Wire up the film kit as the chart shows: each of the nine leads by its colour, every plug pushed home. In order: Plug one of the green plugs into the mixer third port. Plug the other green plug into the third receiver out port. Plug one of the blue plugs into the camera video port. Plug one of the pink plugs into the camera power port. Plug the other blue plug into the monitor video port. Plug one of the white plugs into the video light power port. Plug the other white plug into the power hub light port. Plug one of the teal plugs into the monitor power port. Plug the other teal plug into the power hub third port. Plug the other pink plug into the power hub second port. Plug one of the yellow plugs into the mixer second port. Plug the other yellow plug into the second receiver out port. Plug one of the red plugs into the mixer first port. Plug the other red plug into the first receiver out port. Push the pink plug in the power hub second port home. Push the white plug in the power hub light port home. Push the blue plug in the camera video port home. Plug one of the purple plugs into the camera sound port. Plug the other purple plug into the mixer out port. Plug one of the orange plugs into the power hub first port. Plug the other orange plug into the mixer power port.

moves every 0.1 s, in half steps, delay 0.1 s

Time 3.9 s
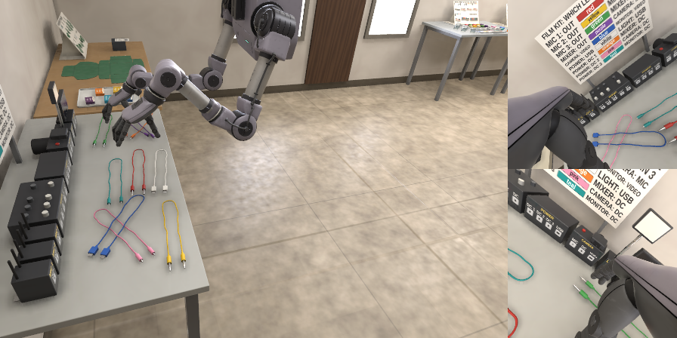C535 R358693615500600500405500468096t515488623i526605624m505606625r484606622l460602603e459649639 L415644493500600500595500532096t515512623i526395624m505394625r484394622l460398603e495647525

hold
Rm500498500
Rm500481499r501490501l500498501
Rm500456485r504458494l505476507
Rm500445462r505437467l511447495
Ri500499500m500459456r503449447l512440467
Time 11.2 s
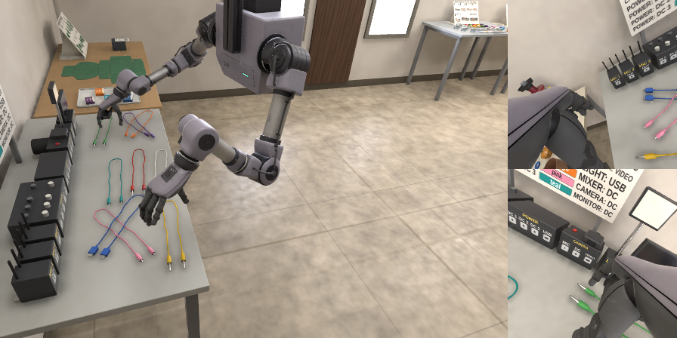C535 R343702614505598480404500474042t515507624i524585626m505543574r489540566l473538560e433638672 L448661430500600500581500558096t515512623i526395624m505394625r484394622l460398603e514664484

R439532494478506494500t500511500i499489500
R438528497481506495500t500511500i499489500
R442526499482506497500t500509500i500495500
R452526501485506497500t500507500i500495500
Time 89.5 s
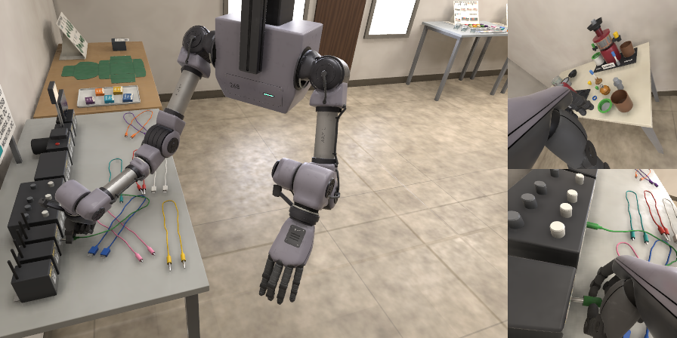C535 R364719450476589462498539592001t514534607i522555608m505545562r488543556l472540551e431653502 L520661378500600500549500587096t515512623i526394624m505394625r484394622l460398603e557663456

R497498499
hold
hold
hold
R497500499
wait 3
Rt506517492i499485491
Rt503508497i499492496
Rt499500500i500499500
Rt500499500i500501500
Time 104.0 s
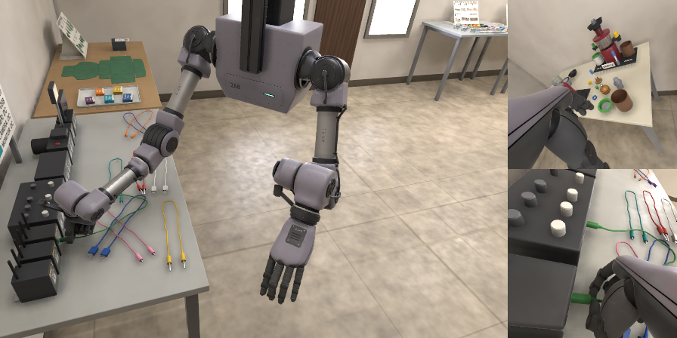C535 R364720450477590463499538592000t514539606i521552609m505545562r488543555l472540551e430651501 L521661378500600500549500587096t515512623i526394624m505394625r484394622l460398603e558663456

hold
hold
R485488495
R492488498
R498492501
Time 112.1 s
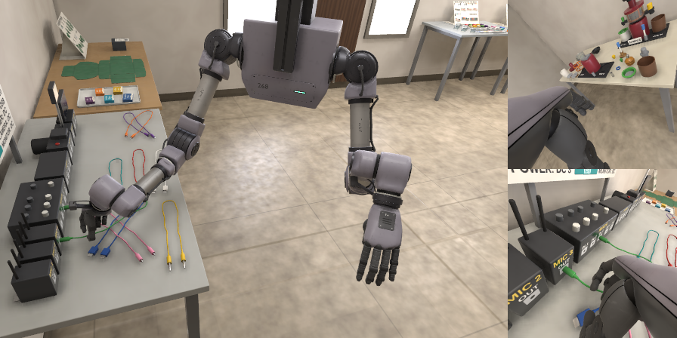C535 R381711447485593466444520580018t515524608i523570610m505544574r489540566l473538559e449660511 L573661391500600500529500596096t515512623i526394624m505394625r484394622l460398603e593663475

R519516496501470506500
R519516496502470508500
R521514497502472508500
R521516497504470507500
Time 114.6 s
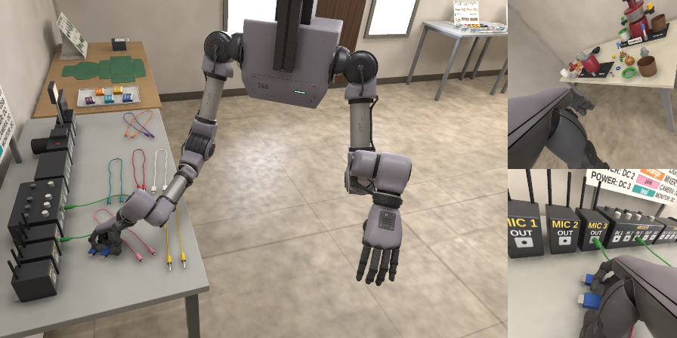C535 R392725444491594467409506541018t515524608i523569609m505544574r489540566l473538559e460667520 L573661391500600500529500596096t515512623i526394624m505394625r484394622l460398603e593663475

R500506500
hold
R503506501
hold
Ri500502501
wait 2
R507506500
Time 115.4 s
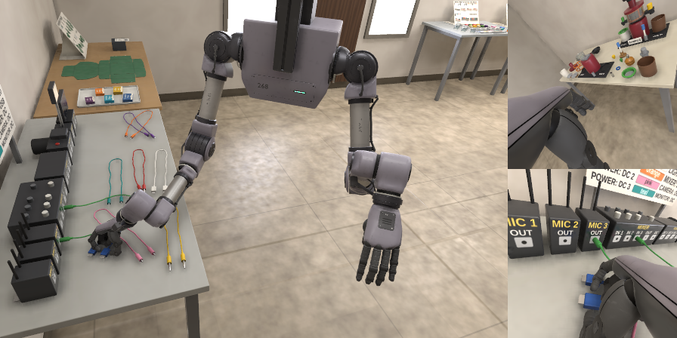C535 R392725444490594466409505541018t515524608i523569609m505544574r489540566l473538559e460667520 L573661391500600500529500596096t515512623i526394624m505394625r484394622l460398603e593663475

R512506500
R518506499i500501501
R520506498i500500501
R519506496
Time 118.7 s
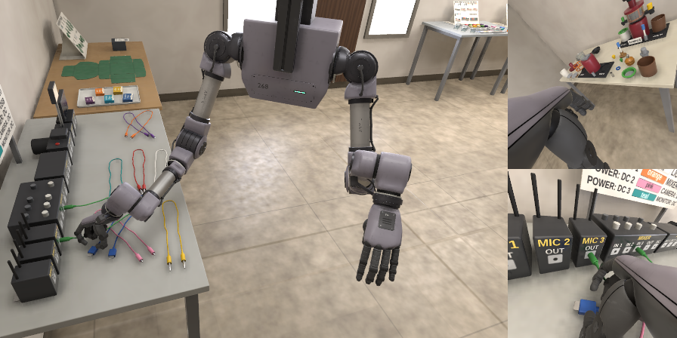C535 R381722447491594467409506542018t515523608i523569609m505544574r489540566l473538559e452665521 L573661391500600500529500596096t515512623i526394624m505394625r484394622l460398603e593663475

R500512500
R501512502
R499512503
R499514503
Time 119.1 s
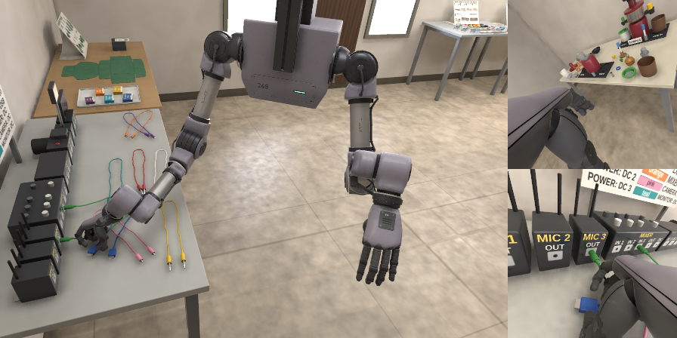C535 R381724447491594467409506542018t515523608i523570609m505544574r489540566l473538559e452665521 L573661391500600500529500596096t515512623i526394624m505394625r484394622l460398603e593663475

R501512502
R501510502
R503508501
hold
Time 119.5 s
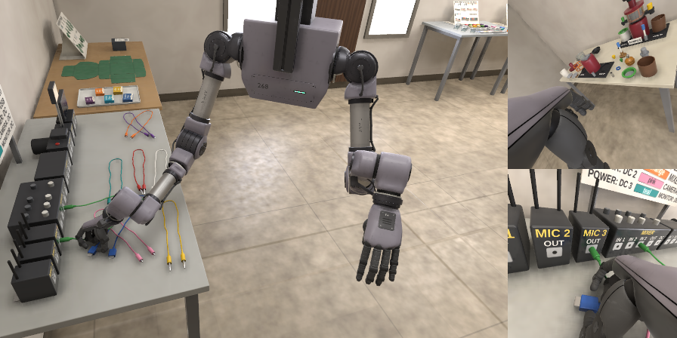C535 R381726447491594467409506542018t515523608i523570610m505544574r489540566l473538559e453665520 L573661391500600500529500596096t515512623i526394624m505394625r484394622l460398603e593663475

hold
R500504500
hold
R500504500
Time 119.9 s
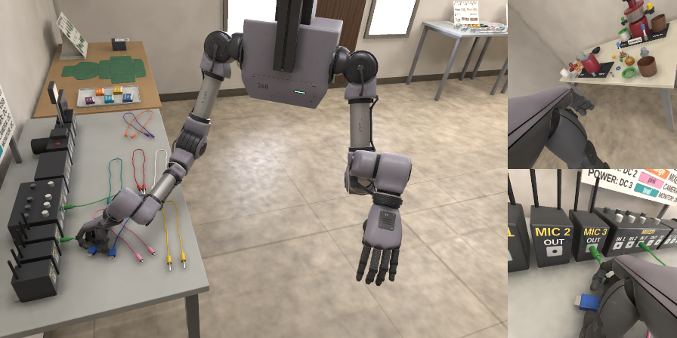C535 R381726447491594467409506542018t515523608i523570610m505544574r489540566l473538559e453665520 L573661391500600500529500596096t515512623i526394624m505394625r484394622l460398603e593663475

R500506500
R500500500500500500500
hold
hold
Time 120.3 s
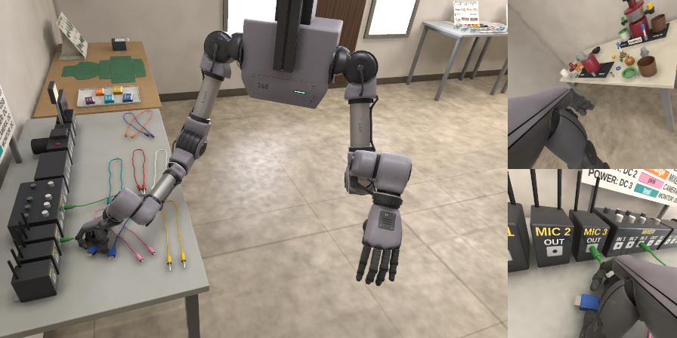C535 R381726447490594467409505542018t515523608i523570609m505544574r489540566l473538559e453665520 L573661391500600500529500596096t515512623i526394624m505394625r484394622l460398603e593663475

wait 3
Rt500499500
R500502500499502498500t500503500i499496500
Rt500504500i499495500
hold
Rt500503500i499495500
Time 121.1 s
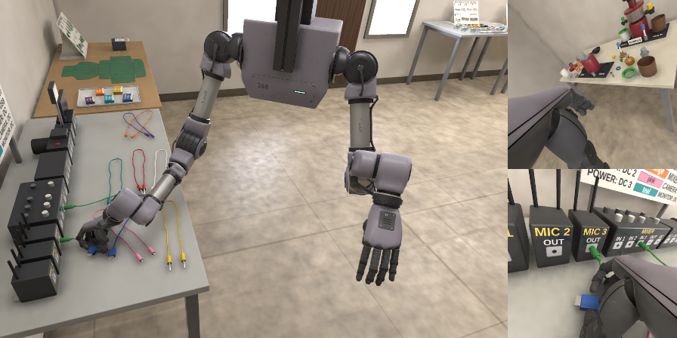C535 R381726447490594467410506542013t515527608i523566610m505544574r489540566l473538559e453665520 L573661391500600500529500596096t515512623i526394624m505394625r484394622l460398603e593663475

Ri499495500
Ri499495500
Rt500502500i499495500
Rt500499500i500499499
Rt501503499i500496498m500500498r500500499l500500499
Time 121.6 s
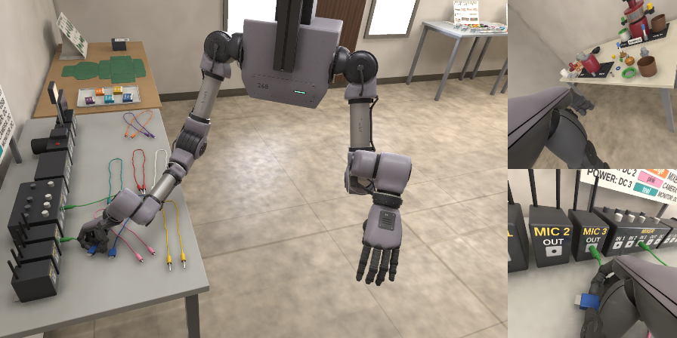C535 R381726447490594467410506542009t515528609i522561610m505544574r489540566l473538559e453665520 L573661391500600500529500596096t515512623i526394624m505394625r484394622l460398603e593663475

Rt501505498i500495497m500500497r500500497l500500497
Rm500500497
R500502500m500500497r500500497
Rm500500497r500500497l500500498
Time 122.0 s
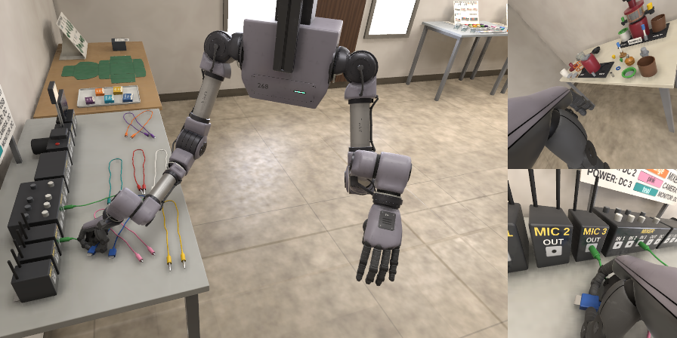C535 R381726447490594467410506542008t515529608i522560609m505544572r489540563l473538557e453665520 L573661391500600500529500596096t515512623i526394624m505394625r484394622l460398603e593663475

R502502499m500500497l500500498
Rm500500497r500500497l500500498
hold
R500504500m500500497r500501498l500501498
hold
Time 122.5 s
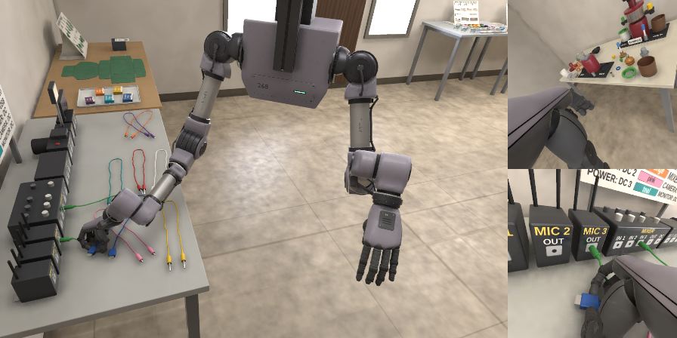C535 R381727447490594467410506542008t515529608i522560609m505544566r488541559l473538553e453665520 L573661391500600500529500596096t515512623i526394624m505394625r484394622l460398603e593663475

R500502500
Rr500501499l500501499
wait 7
R500492500t501506499i500494498
R500486500t501512496i499488494r500500501l500500501
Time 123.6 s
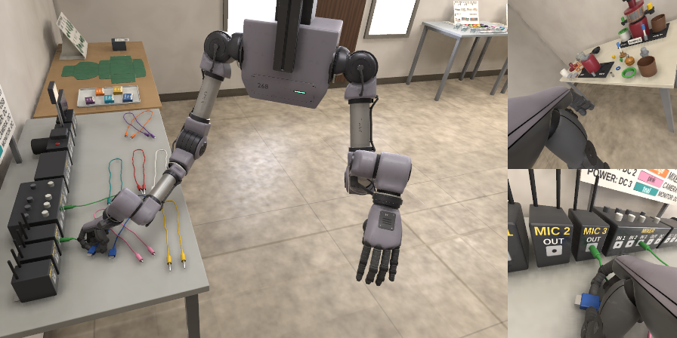C535 R381726447491594467410506542008t515529608i522560609m505544565r488542558l472540552e453665520 L573661391500600500529500596096t515512623i526394624m505394625r484394622l460398603e593663475

R498482501t502518492i498483490
R499482503t503520491i499481489m500501499r500501499l500500499
R500482500m500501498
R500484500r500501498
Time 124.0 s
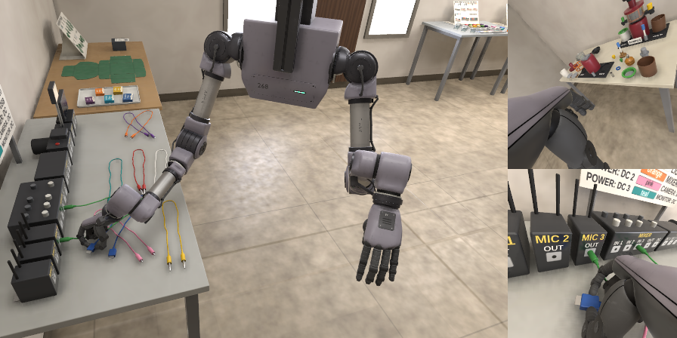C535 R381722447491594467410506542007t515530608i522560610m505545564r488543557l472540552e452665521 L573661391500600500529500596096t515512623i526394624m505394625r484394622l460398603e593663475

R499490498
Rl500501500
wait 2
R499500498500498500500
R501502497500494500500
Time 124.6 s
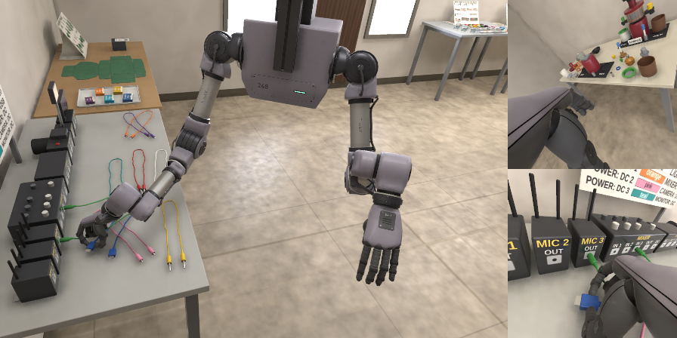C535 R381721447491594467410506542008t515530608i522560610m505545563r488543556l472540551e452665521 L573661391500600500529500596096t515512623i526394624m505394625r484394622l460398603e593663475

R500506496500492500500
R500510493500490500500
R502510492500488500500
R502512492500486500500
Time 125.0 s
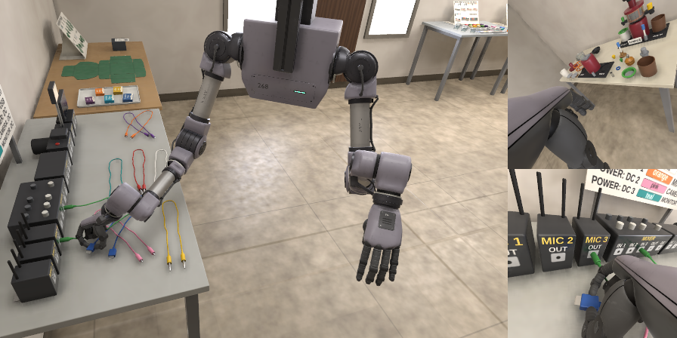C535 R381722446493594466407506536008t515530608i522560610m505545563r488543556l472541551e452665522 L573661391500600500529500596096t515512623i526394624m505394625r484394622l460398603e593663475

R501512495500486500500
R500510493500488500500
R499510491500488500500
R501510490500490500500
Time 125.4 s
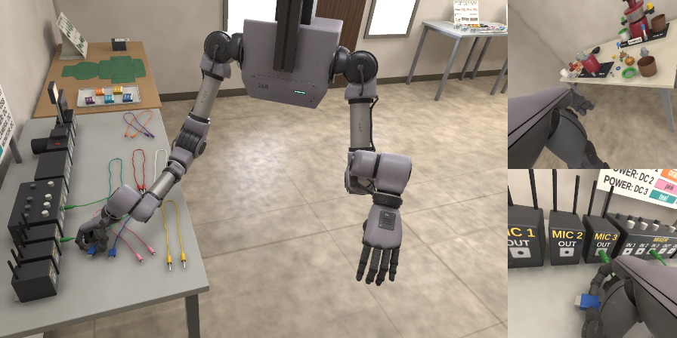C535 R382725445496594466404506528008t515530608i522560610m505545563r488543556l472541551e452666522 L573661391500600500529500596096t515512623i526394624m505394625r484394622l460398603e593663475

R501506495500492500500
hold
R500502500500496500500
hold
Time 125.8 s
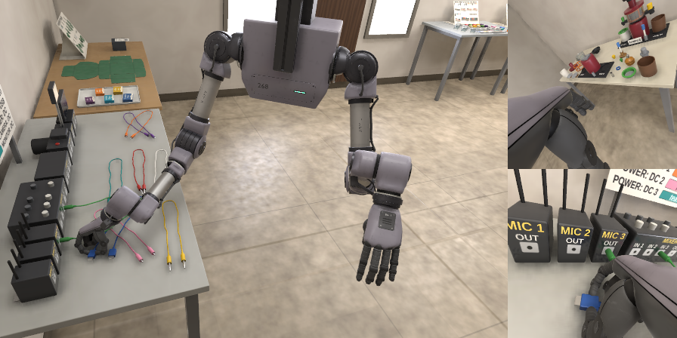C535 R382726443498594466403506522008t515530608i522560610m505545563r488543556l472541551e452665522 L573661391500600500529500596096t515512623i526394624m505394625r484394622l460398603e593663475

hold
R500502500t502515493i499485491
R500504500t501505498i500495497
Rt500499500i500501500
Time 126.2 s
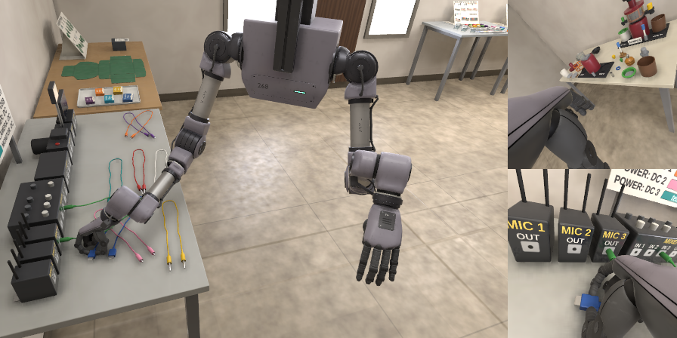C535 R382726443498594466402506521008t515529608i522559610m505545563r488543556l472541551e451665522 L573661391500600500529500596096t515512623i526394624m505394625r484394622l460398603e593663475

hold
Rt500499500
Rt500499500i500501500
Rt500497500i500503500
Rt501493501i501509500m500499503r500499503l500499502
Rt501495500i501507500m500499507r500499505l500499504
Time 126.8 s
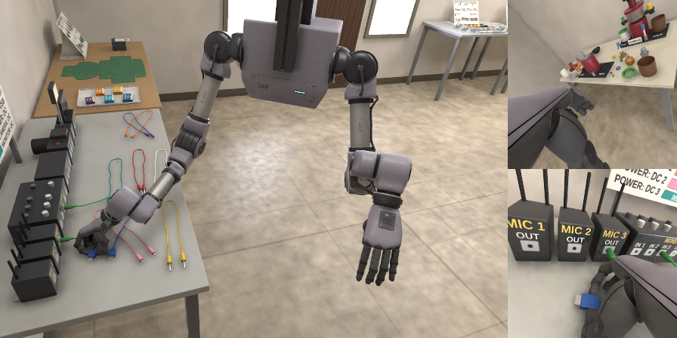C535 R382727443498594466402506521011t515527608i522562610m505545563r488543556l472541551e451665522 L573661391500600500529500596096t515512623i526394624m505394625r484394622l460398603e593663475

R502502499t501498500m500498507r500499505l500499504
Rt500502499i500500499m500500506r500499505l500499504
R500502500t500502500m500500504r500499504l500499504
R500504500t500502500m500500503r500499504l500499503
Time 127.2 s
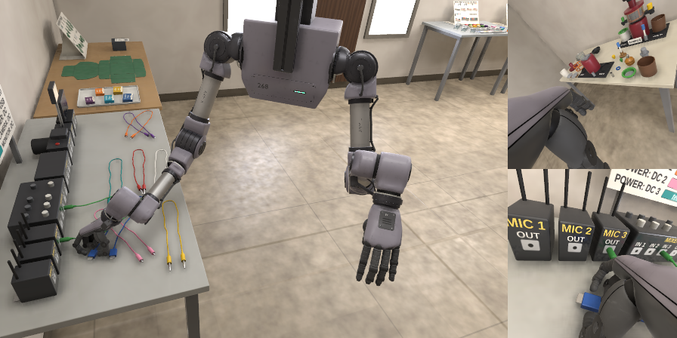C535 R382727443498594466402506521018t515523608i523568610m505543571r489541563l473539556e452665522 L573661391500600500529500596096t515512623i526394624m505394625r484394622l460398603e593663475

R500504500m500500502l500499502
R501504502t500499500
Rt500502500i500498500
R501500502t500504499i499496499m500500497r500500497l500500497
hold
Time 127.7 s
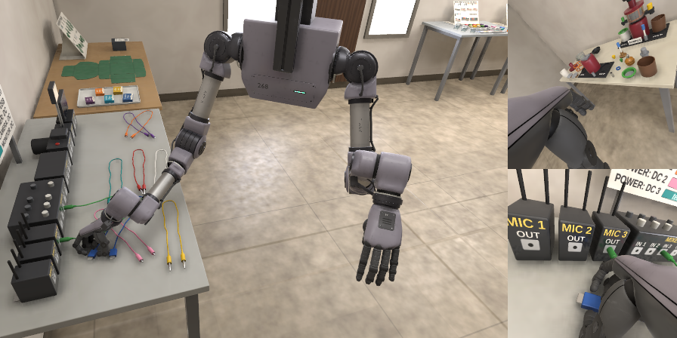C535 R382727443498594466402506521016t516524608i523568609m505543574r489540566l473538559e452665522 L573661391500600500529500596096t515512623i526394624m505394625r484394622l460398603e593663475

R500500500t500504499i500497499m500500497r500500497
Rm500500497r500500497l500500498
Rm500500497l500500498
Rm500500497r500500497l500500498
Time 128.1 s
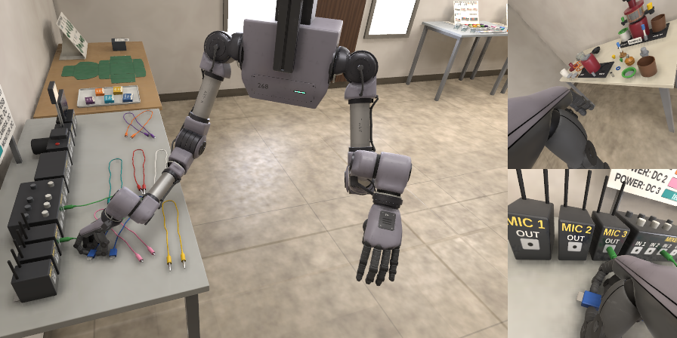C535 R382727443498594466402506521009t516529607i522564608m505544570r489541562l473538556e452665522 L573661391500600500529500596096t515512623i526394624m505394625r484394622l460398603e593663475

Rt500500501i500499501m500500497r500501497l500501498
R500502500r500501498
Rt500501500i500498500m500501500r500501500l500501500
R501504502t500502500i500498500m500500501r500500501l500500501
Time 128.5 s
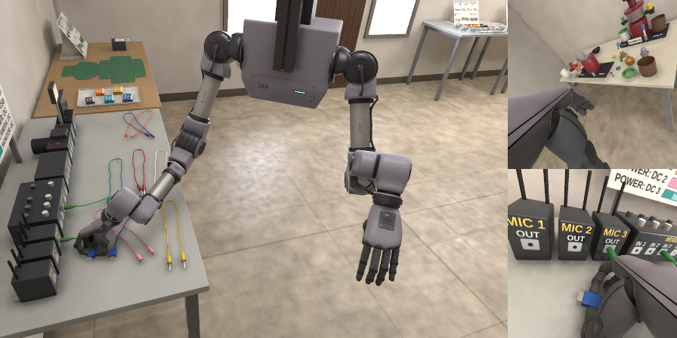C535 R382727443498594466402506521009t516529607i522562609m505544567r488542559l473539554e452665522 L573661391500600500529500596096t515512623i526394624m505394625r484394622l460398603e593663475

Rr500500502
Rm500500501
Ri500498500
Rt500502500
Rt500503500i500497499r500500499
R501502502m500500499
Rt500504499i500496499m500500498r500500498l500501499
hold
R500504500m500500498r500501498l500501498
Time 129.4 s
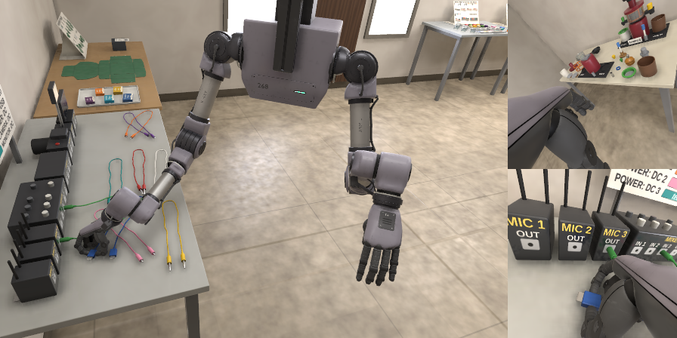C535 R382727443498594466402506521007t516530608i522562609m505544566r488542559l472539553e452665522 L573661391500600500529500596096t515512623i526394624m505394625r484394622l460398603e593663475

hold
hold
R501494502t501506499i500495498
R501488502t501512496i499490495r500499501l500499501
R500482500t502516494i499486492
